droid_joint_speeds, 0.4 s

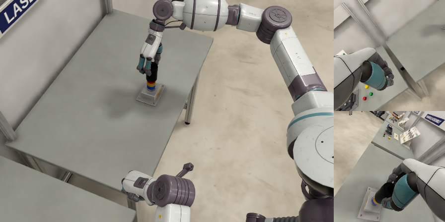R joints -43 113 74 79 129 -74 -64, 750 -471 188, -1 0 -100, 32 95 -1, 45, tips 22 23 153, 30 89 155, 6 87 154. L joints 118 53 -71 132 66 -87 64, 618 111 233, 1 -1 -100, -98 22 -1, 0, tips 21 -51 153, 30 -66 154, 6 -64 154. Torso joints 394. Camera 479 463 1243, 11 -56 -82, -97 -25 4

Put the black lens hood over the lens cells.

[-0.02, 0.00, -0.01, 0.01, 0.00, 0.02, -0.01, 0.75, 0.000, 0.000, 0.000, 0.000, 0.000, 0.000, 0.000, 0.000, 0.000, 0.00, 0.00, 0.00, 0.00, 0.00, 0.00, 0.00, 1.00, 0.000, 0.000, 0.000, 0.000, 0.000, 0.000, 0.000, 0.000, 0.000, 0.000]
